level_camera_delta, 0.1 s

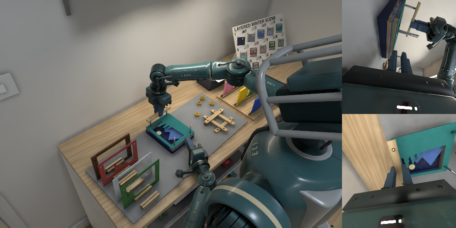R -32 792 840, 0 100 0, 71 0 -71, 17. L 94 827 707, -30 5 95, -4 -100 4, 12. Base. Camera 1694, 2 69 72, 100 -3 0

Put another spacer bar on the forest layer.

R500506500500500500495 L500500500
